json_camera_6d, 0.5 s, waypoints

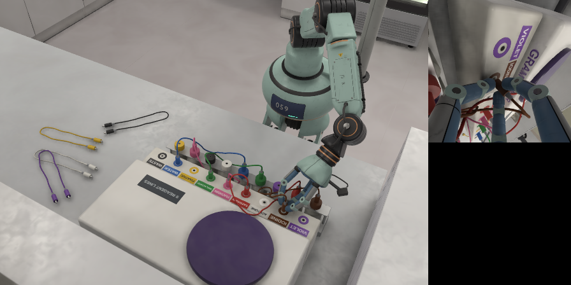R 195 163 1101, -60 78 17, -54 -24 -81, 12, tips 0 -16 147, 12 5 147, -12 5 147. Base. Camera 1027, 1 -71 -70
{"arm": {"position": [0.195, 0.163, 1.101], "rotation": [0.588, 0.583, -0.560, -0.537, -0.236, -0.810], "gripper": 0.012, "thumb": [0.000, -0.016, 0.147], "index": [0.012, 0.005, 0.147], "middle": [-0.012, 0.005, 0.147]}, "base": [0.000, 0.000, 0.000]}

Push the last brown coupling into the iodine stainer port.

{"arm": {"position": [0.195, 0.162, 1.101], "rotation": [0.588, 0.584, -0.559, -0.537, -0.235, -0.810], "gripper": 0.000, "thumb": [0.000, -0.016, 0.147], "index": [0.009, 0.006, 0.145], "middle": [-0.009, 0.005, 0.145]}, "base": [0.000, 0.000, 0.000]}
